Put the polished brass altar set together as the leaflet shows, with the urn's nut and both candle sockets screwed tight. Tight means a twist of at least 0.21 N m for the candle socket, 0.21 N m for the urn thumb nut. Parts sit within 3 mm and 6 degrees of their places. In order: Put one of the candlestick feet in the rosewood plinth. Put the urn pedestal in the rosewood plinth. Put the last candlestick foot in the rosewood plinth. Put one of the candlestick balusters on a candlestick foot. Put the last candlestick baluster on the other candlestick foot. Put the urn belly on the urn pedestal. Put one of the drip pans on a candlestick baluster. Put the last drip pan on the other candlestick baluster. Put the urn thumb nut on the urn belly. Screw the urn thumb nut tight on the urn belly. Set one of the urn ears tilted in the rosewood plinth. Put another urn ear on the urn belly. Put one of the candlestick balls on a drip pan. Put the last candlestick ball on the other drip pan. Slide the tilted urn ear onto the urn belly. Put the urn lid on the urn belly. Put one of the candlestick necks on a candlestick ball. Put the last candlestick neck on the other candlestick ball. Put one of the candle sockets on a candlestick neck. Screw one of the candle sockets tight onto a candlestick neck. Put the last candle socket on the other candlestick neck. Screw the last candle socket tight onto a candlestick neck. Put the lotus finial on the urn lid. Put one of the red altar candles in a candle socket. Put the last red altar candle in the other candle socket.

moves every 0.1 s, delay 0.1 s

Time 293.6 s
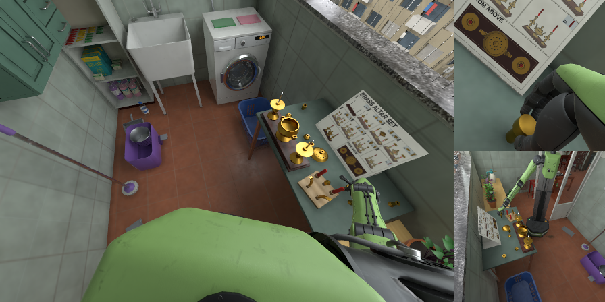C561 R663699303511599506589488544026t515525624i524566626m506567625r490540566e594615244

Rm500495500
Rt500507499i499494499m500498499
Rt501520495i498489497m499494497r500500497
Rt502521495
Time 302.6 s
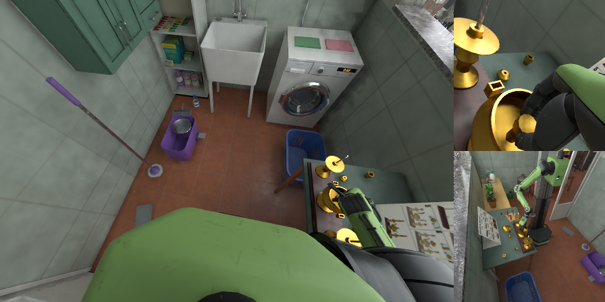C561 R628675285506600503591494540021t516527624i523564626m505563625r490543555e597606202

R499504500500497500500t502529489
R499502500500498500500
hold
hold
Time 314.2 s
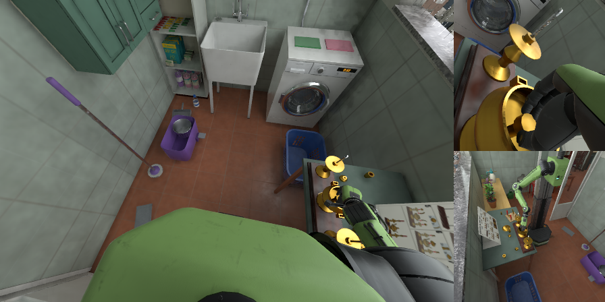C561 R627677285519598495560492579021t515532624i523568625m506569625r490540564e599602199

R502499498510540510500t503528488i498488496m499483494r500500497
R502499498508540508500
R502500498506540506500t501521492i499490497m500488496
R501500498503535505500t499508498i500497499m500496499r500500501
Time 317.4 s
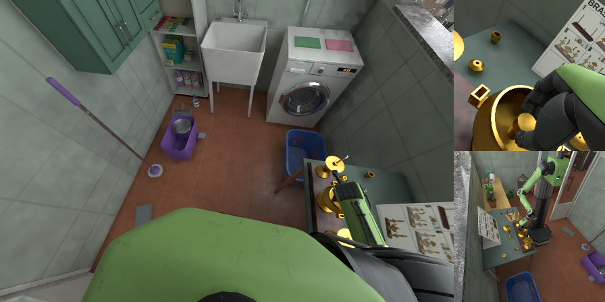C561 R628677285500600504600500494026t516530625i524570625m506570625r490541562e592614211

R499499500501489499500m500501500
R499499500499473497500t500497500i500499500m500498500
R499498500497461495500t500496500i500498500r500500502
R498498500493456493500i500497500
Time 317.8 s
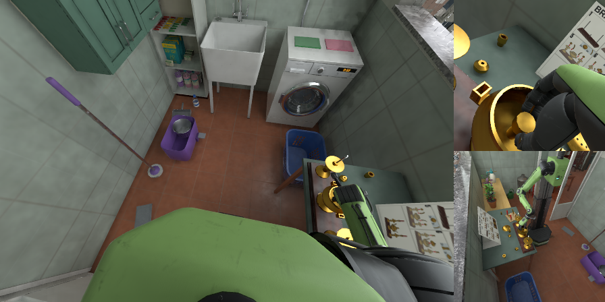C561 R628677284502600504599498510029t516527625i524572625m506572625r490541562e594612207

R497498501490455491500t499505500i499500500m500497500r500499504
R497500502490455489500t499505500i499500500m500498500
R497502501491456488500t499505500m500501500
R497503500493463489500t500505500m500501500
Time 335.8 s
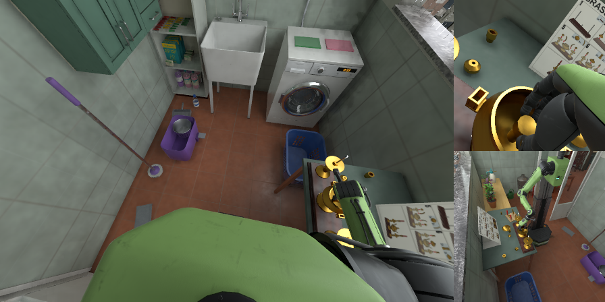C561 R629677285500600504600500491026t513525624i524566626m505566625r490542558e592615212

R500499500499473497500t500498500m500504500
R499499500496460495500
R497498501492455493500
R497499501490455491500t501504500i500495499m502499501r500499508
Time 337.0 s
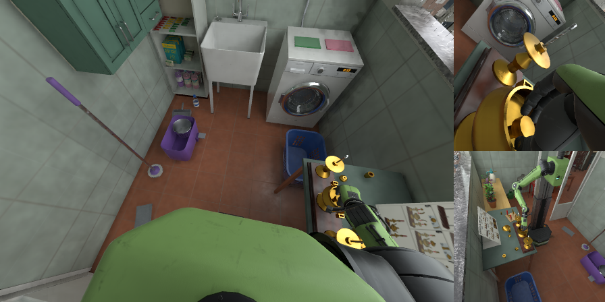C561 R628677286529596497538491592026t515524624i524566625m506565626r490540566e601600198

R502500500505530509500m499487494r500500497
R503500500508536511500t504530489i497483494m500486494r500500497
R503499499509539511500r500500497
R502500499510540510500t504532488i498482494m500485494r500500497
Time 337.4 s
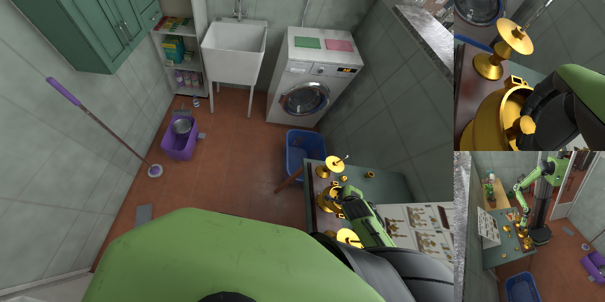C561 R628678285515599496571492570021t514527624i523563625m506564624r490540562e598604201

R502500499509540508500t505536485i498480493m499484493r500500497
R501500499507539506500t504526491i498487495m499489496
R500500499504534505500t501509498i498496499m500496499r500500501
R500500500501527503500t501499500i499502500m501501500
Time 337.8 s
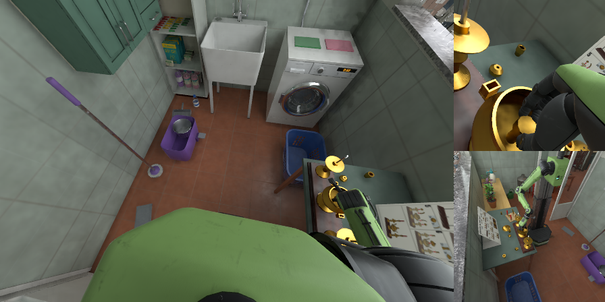C561 R629678285502600504598497519021t514527624i525562626m506564624r490540559e594611207

R499500500500517502500t501498500i499503500m501502500
R499500500500508501500t501497500i499504500m500503501
R500500500500498500500t501497500i499503500m500503500
R500500500500488499500i500502500
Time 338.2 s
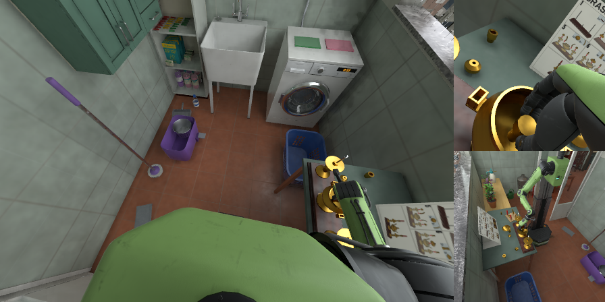C561 R629677285500600504600500491027t514525624i524566626m507567624r490540560e592615212

R499499500498473497500m500503500
R499498500496460495500
R498498501493455493500i500502500m500500501r500500502
R497498501490455491500t501505500i500494500m500497501r500500506
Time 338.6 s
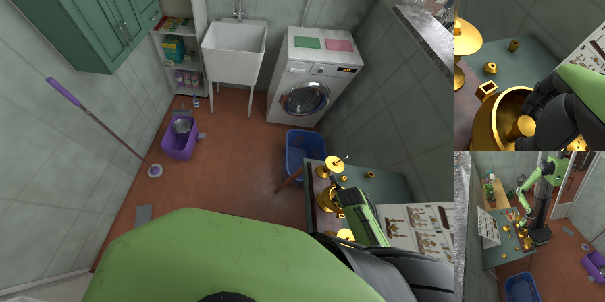C561 R629677285504600502597496526031t514522624i523568626m507569624r490540560e595610206

R496500502489455489500
R497502501490456488500t500505500m500495500
R498503500493463489500t500499500i500498499m500495500
R499503499496471492500m500495500
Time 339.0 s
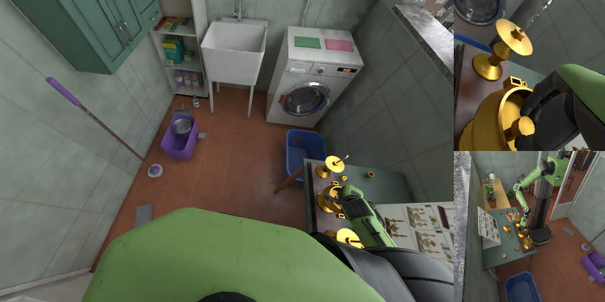C561 R628677285521598494560492580025t516525624i524565626m507566625r490540566e599603200

R499502499498485496500t501516496i499489497m499494497r500500499
R500502499500498500500t503534488i498482494m499488494r500500497
R500501500501511504500t505545479i496476491m499482490
R501500500503521507500r500500497
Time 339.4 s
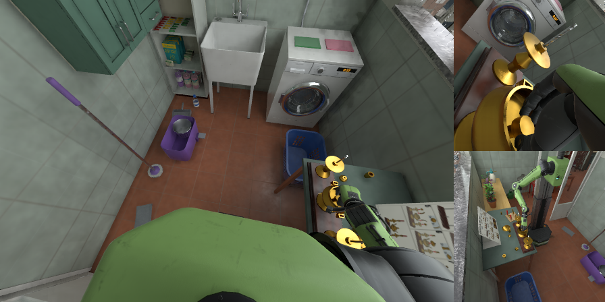C561 R628677285529596497538491592022t515526624i524563626m506563625r490540565e601600198

R502500501505530509500i496476490m499481491r500500497
R503500500507536511500i497475490r500500497
R503500499509539511500m500481491r500500497
R503500499510540510500
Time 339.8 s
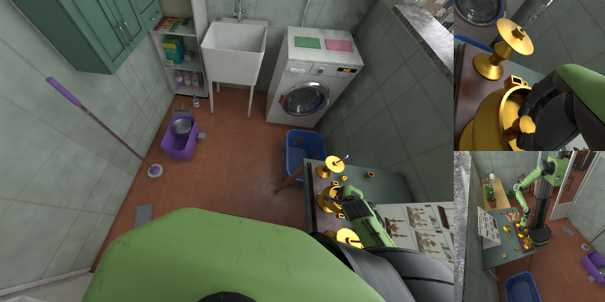C561 R628677285515599495571492570019t513528624i527561625m504563624r490540561e598604201

R503500498509541508500t508542479r500501497
R502500498507540507500t505533487i499480493m500486494r500500498
R501500499504534505500t501512497i500493498m500495498r500500501
R500501500501527503500t499500500i500501500m499501501
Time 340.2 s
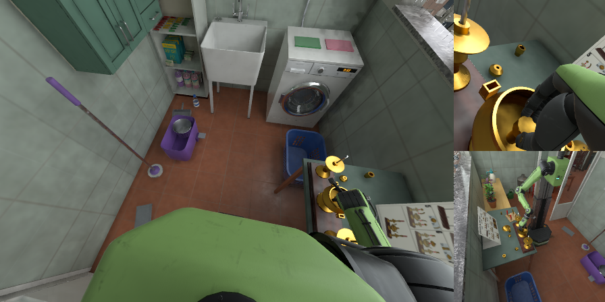C561 R629677285502600503598497518021t515527624i521563626m505563624r490541558e594611207

R499501500500517502500t499499500i499503500m500503501
R499501500500508501500t499498500i499504500m500504501
R500500499500497500500t500497500i499504500m500504500
R500500500500487499500t500496499i501505499m501506500r500500503
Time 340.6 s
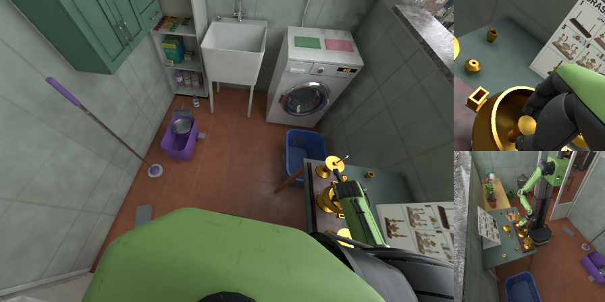C561 R629678285500600504600500491026t514525625i521567626m504565625r490541560e592615213

R499499500499473497500t501498499i502503499m501508500r500500504
R499498501496461495500t501500500m502508501r500500505
R498498501493455493500t501502500i501500500m502507501
R497499502490454491500t501504500i501496500m502500501r500500502
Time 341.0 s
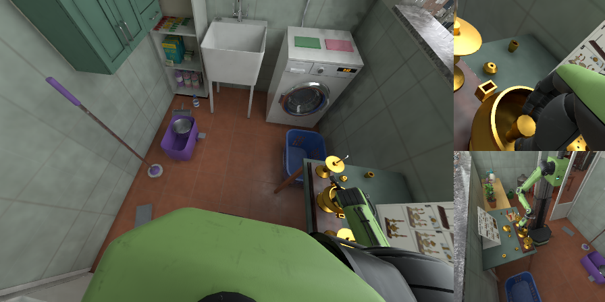C561 R629677285504600502597496525033t514522624i523571625m505570624r490540564e595610206

R497501502489454489500t501505500m500496500
R497502501490455488500i501495500
R497503500493462489500t500500501i500495500m499495500
R498503500496471491500t499498500i500495500m500495500
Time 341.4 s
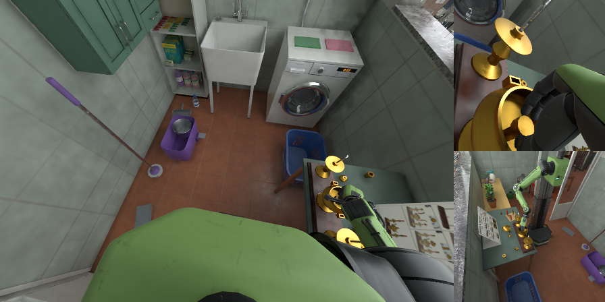C561 R628677285521598494560492580027t516525624i524567625m506569625r490540566e599603200

R499502500498483495500i499500500
Ri500501500m500495500
Rm500498500
Rt501517496i499490497m500493497r500500499
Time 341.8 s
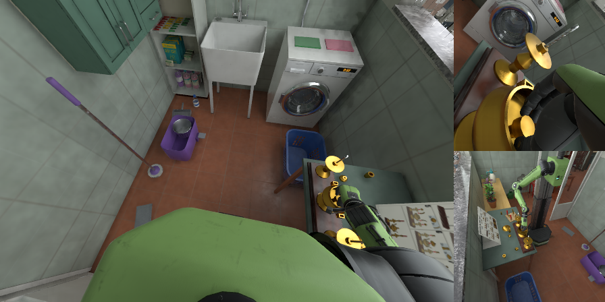C561 R628678285530595497535492593027t515523624i524565626m506565625r490540566e600600198

Rt502527492i498485496m499489495r500500497
R500500499500502501500t502521494i498488497m500491496
R500500499501504502500t502524493i498487496m499489495r500500497
R501500500502512504500t503527491i498485495m500487494r500500497
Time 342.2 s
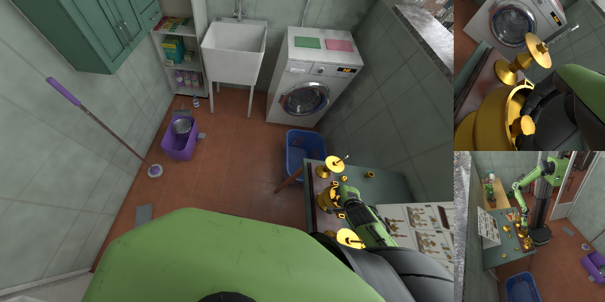C561 R628678285529596497536492593022t515527624i524564626m506564625r490540563e601600198

R501499500503521506500t504531488i497483494m499484493
R502499500505530509500t505535485i497481493m499483492r500500497
R502499500508536511500t504531488i497483494m499484493r500500497
R502499499509539511500t504529489m500485494
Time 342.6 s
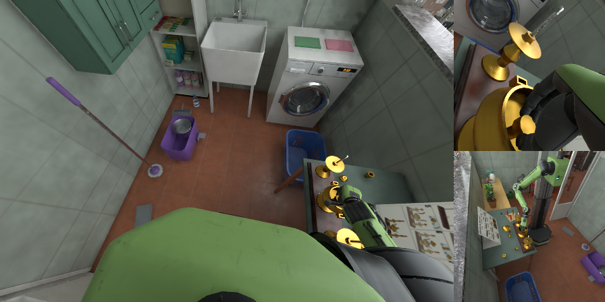C561 R628678285520598495561492579021t515527624i524563626m505564625r490541560e599603200

R502499499510539510500i497484494m501486494r500501498
R502500499509540508500t504532487i497481493m500484493
R501500499507540507500t503527491i497485495m500487495
R500500499503535505500t501510498i499495499m499496499
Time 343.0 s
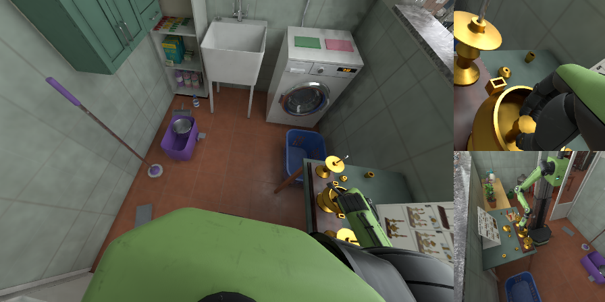C561 R628678285504600502594495532021t515527624i524563626m506563624r490541557e595609205

R499500500501527503500t500499500i500501500m500501501r500499501
R499500500500517502500t500498500i500503500m500503501
Rt500497499i500504499m500504500
R499500500500497500500t500496500i499504500m500504500
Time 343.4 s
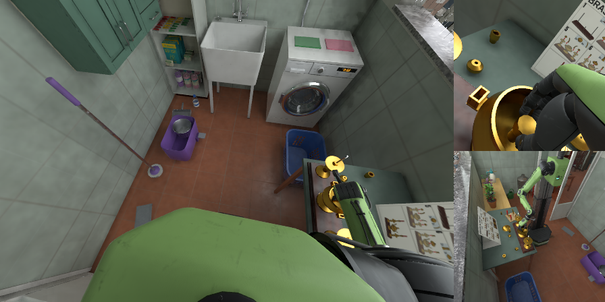C561 R628678285500600504600500492025t514525624i525565626m506566625r490541558e592615212

R499500500500488499500t500497500i500503500
R500499500499473497500m500503500
R499498500497460495500
R498498500493455493500
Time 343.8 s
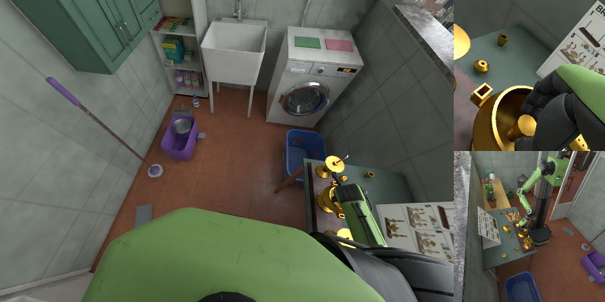C561 R629677285502600504599498510032t514522624i524569626m506569625r490541558e593612208

R497498501490455491500t501505501i499494500m501497501r500500508
R497500502490455489500t501506501
R497502501490456488500t501506500i499494499m501496500
R498503500492463489500t500507500i500499500m500494500
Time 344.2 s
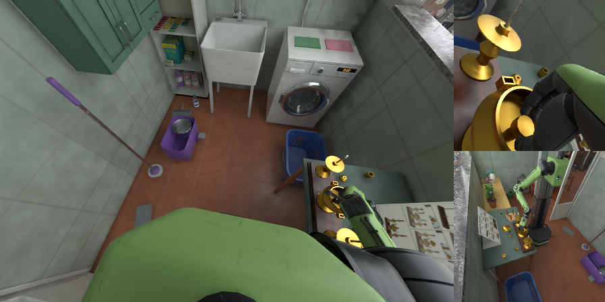C561 R628677285515599496572492569027t515525625i524566626m506568626r490540564e598604201

R498503499495471491500t500502499i500500499
Rt500511497i499494498m500496498
R501502499500499500500t502527490i498485495m499489494r500500497
R502502500502511504500t504541481i497478492m499481490
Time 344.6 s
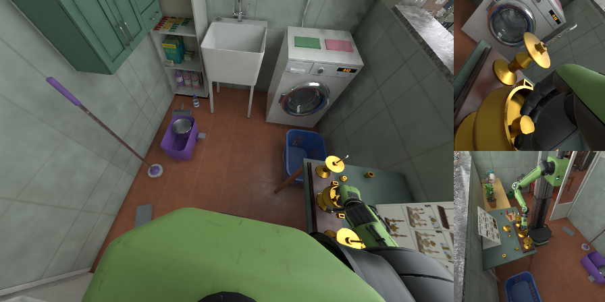C561 R628677285529596497537492593024t516526625i524565625m506566626r490541566e601600198

R502501501503520507500t505543478i496477491m499480490
R503501500505530510500r500500497
R503501500508537511500t506542479
R504500499509540511500r500500497
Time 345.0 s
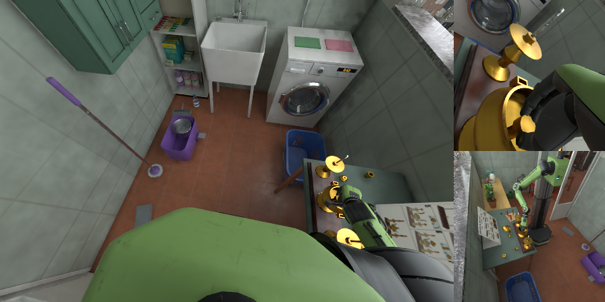C561 R628678285520598495560492580021t515529624i523564625m506565625r490541563e599603200

R504500499510541510500r500500497
R503501498509541508500
R502501498507541507500t503533486i499482494m500485494
R501501499503535505500t501512497i500494499m500495499r500500501
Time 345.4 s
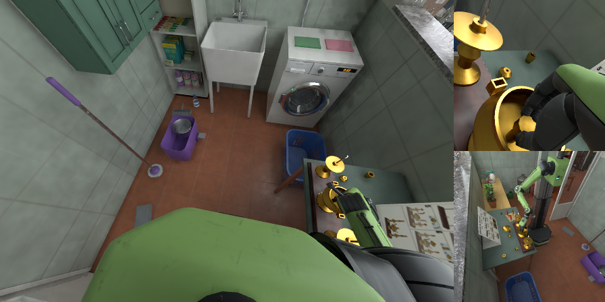C561 R628678285504600502594495533021t515529624i522564625m506565624r490541559e596609204

R501501499501528503500t500499500i500501500m500501501
R500501499500518502500t500498500i499503500m500502501
Rt500498499i499504499m500504500r500500501
R499500500500497500500t500497500i499504500m500504500
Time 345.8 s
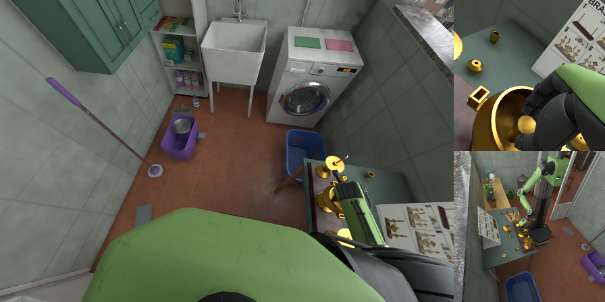C561 R629678285500600504600500493025t515526625i523566626m506566625r490541560e592615212

R500500500501488499500t500496500i500504500m500506501r500500503
R500499500499474497500t500498500m500507501r500500504
R499499500497461495500i501500500m500507501r500500504
R498498501493454493500t500501500m500507501r500500503
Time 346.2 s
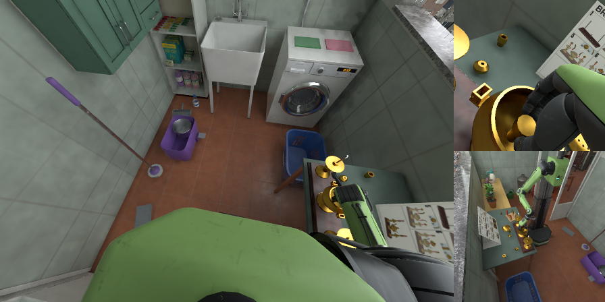C561 R629677285502600504600498510032t515522624i523570625m506570625r490540562e594612208

R497499502490454491500t500505500i501496500m500498501r500500502
R497500502489454489500t500505500i501495500
R497502501490456488500t500505500i500495500
R497503500493462489500t500501500i500494500m500494500
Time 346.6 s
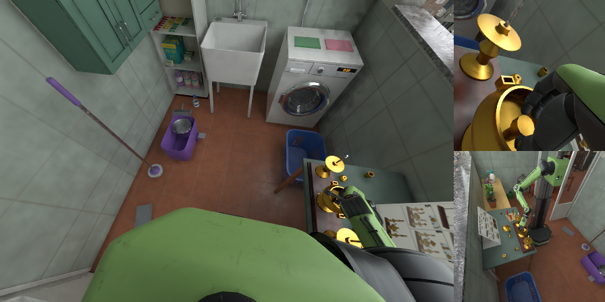C561 R628677285515599495572492569028t515526624i524567626m506571626r490540566e598604201

R498503500496471491500t500499500i500499500m500494500
Rm500494500
R500501500500499500500m500494499
R500501500502511504500t501517496i498490498m500493497r500500499
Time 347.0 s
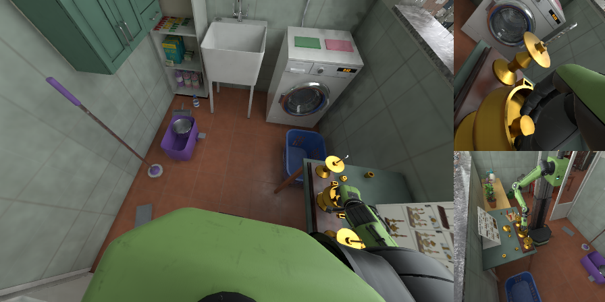C561 R628678285529596497537491593026t516525625i524566626m506565626r490540566e601600198

R501500500503520507500t503531490i498483495m500487494r500500497
R502500500505530509500t503529490i498485495
R502500500507536511500t504531488i498483494m499485493r500500497
R502500499509539511500t504533486i497483493m499484492r500500497
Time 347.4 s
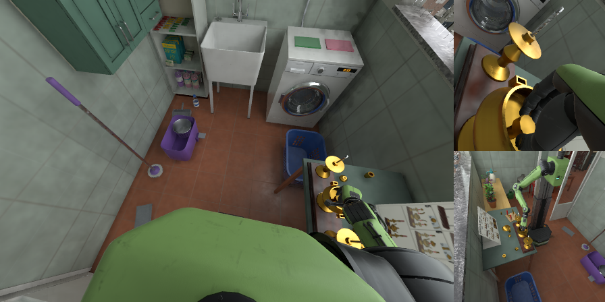C561 R628678285520598495561492579021t515527624i525563626m507564625r490541563e599603200

R502500499510540510500t506537484i496481493m499482492
R502499499509540508500t507540481i495479491m499481491r500500497
R501499499507539506500t505529489i497485495m500487495
R501500499503535505500t501510497i500495498m500496498r500500501
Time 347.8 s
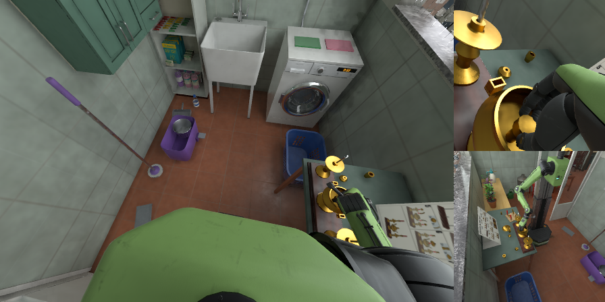C561 R628678285504600502594496533020t514528624i524563626m505563625r490541560e595609205

R500500500501528503500t499499500i501500500m501502501
R499500501500517502500t499498500i500502500m500503501
Rt500497500i500503500m500504501
R499499500500497500500t500497500i500504500m500504500
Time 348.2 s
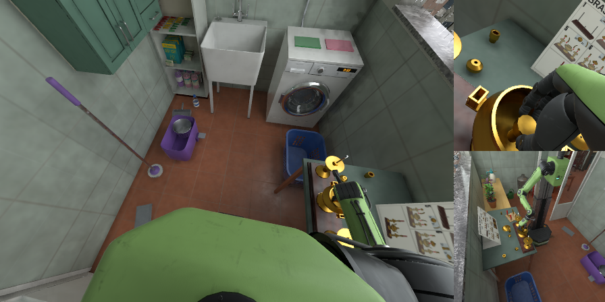C561 R629678285500600504600500492025t514525624i525565626m505565625r490541561e592615212

R500499499500488499500i500504500
R500499500499473497500i500502500m500503500
R499499500497460495500
R498498500493455493500m501502500
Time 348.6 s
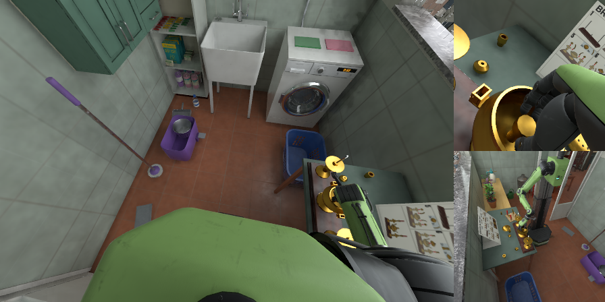C561 R629678285502600503599498510031t514523624i525569626m505569625r490541561e593612208

R497498501490455491500t501506500i498494500m501497500r500500505
R497500502490455489500m501496500
R497502501490456488500t501506500i499493500m500496500
R497503500493462489500t501500500i500499499m500495500
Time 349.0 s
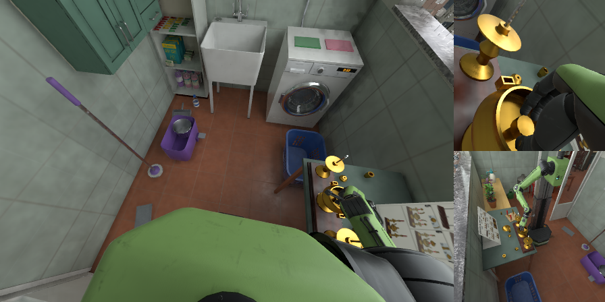C561 R628677285515599496572492569026t514526625i524566626m506568625r490540565e598604201

R498503499495471491500m500495500
R500503499498484495500t501510498i499493498m500497499
Rt502527491i498484496m499491496r500500498
R499501500500499500500t504541482i496478493m499484492r500500497
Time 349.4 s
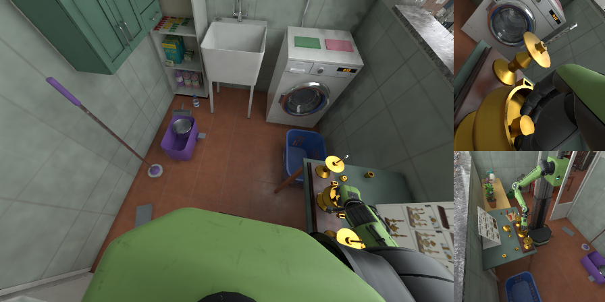C561 R628678285530595497536491593024t516525625i524565625m506565625r490541566e601600198

Rt505544478i496476491m499482491
R500501500t505544478i496476490m500481491r500500497
Ri496475490r500500497
R500501500500502501500i494476490
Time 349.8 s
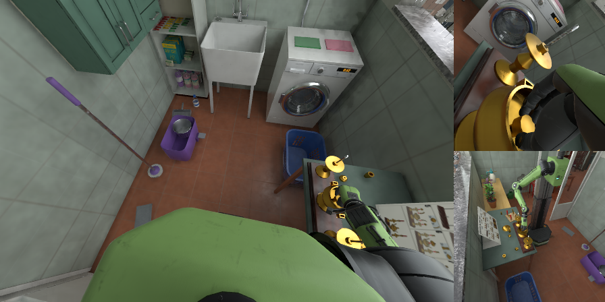C561 R628678285530595498535491593020t515528624i526563626m506564624r490541563e601600198

R499501499500505502500r500500497
R500501499501513504500
R502500499503521507500r500501497
R503500499505530509500
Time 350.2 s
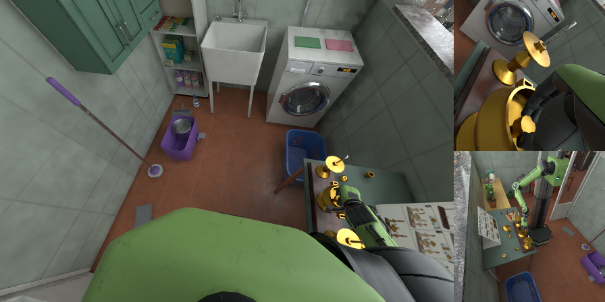C561 R628678285527596496543492590021t514528624i521564626m507565625r490541559e600601198

R503500499507536511500
R503500498509539511500r499501498
R502500497510540510500
R502500497508541508500
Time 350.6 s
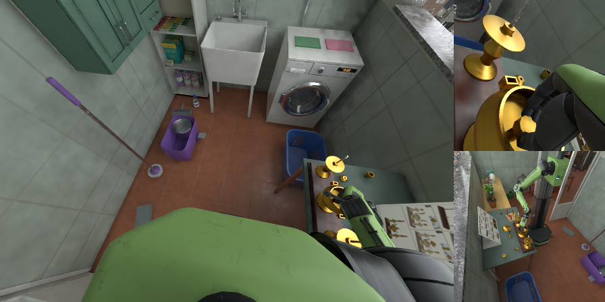C561 R628678285511599498580493559021t513528624i521564626m507565624r490542557e597606201

R501501497506541507500t505534486i500480492m499485494r500501500
R500501497504536505500t501513497i500493498m499495499r500500501
R499501498501528503500t499500500i499501500m500501501
R499501499499518502500t499498500i499503500m500502501
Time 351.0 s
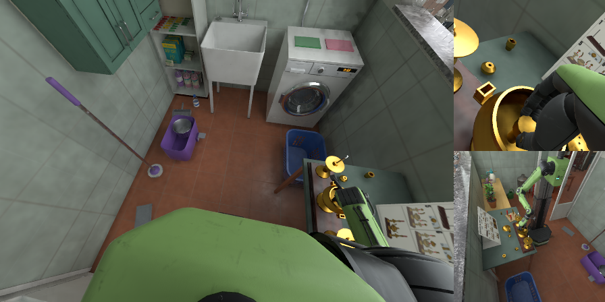C561 R629678285501600504600498507022t514527625i523564626m507564624r489543556e593612208

Rt499497499i499503500m501504500
R499500499501498500500t499496500i499503500m500504500
R499500499501488499500t500496499i500504499m500506500r501498504
R499499500499474497500t501499500i501503499m499507501r501498506
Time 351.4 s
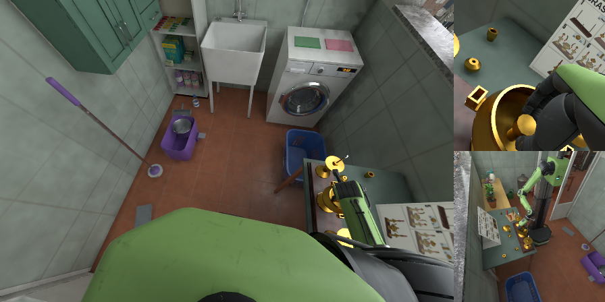C561 R628678285500600504600500493029t514524624i521568626m507567624r489542557e592614212

R499498500496461495500i502501499m499507501r501498506
R498498501493455493500t501502500i502500500m499506501r500500505
R497499501491454491500t501504500i501497500m500498500r500500504
R497501502490454489500t501505500i501496500
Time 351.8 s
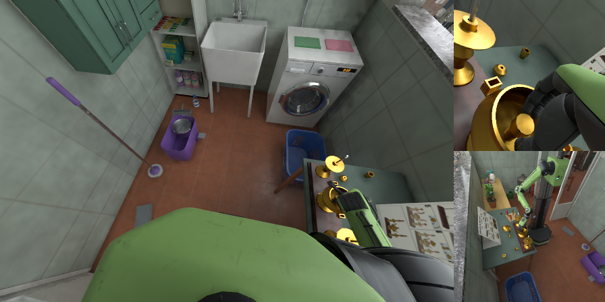C561 R628677285506600500591495541034t514523624i523571625m506574625r490540563e596607203

R497502501490456488500i500495500
R498503501493463489500t500504500i500501500m500495500
R498503500496471491500t500499500m500495500
R499502500498485495500
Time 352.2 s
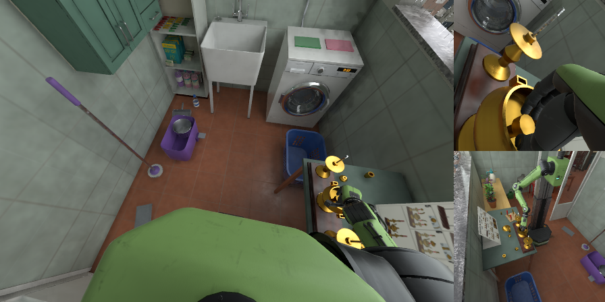C561 R628678285524597495549492587027t515527624i524567626m506570625r490540566e600601199

R500501500500499500500
R501500501502511504500t501515496i499492498m500494497r500500499
R501499500503520507500t502526492i499486497m500489496r500500497
R501499500505530509500t502521494i499490498m500491497
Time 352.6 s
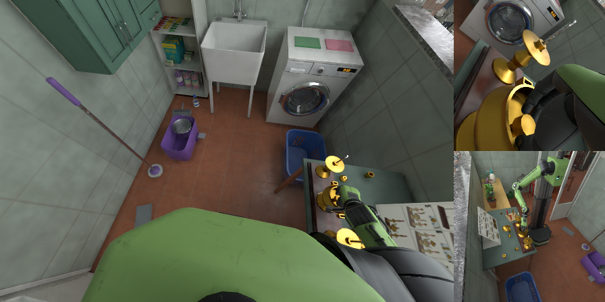C561 R628678285527596496543492590026t515527624i523568625m506566625r490540566e600601198

R502499500507536511500t503523492i499490497m499489495r500500497
R502499500509539511500t504527490i498488496m499487495r500500497
R502499499510540510500t504529488i498486495m499486494
R502499499509540508500t504531487i498485495m500485494r500500497
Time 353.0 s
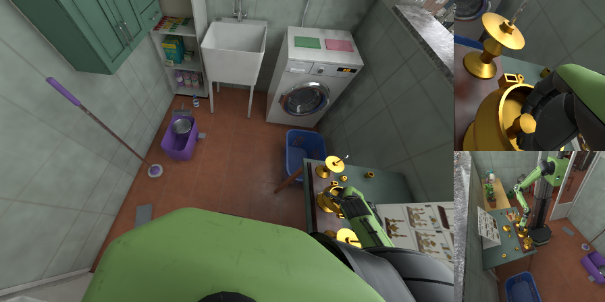C561 R628678285510599497581493559022t514529624i524566625m506565624r490540562e597606202

R502499499506540506500t503525491i498488496m500488496
R501499500503535504500t501509498i499496499m500496499r500500501
R500499500501527503500t500499500i500501500m500501500
R500499500500517502500t500498499i500503500m500503500
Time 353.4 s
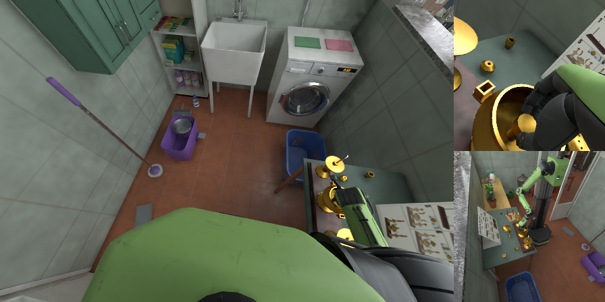C561 R628678285501600504600499506022t514528624i523566625m506565624r490540560e593613209

Rt500499499i500503500m500503500
R500500500500497500500
R500500500500488499500i500499500
R500499500499473497500i500499500m500502500
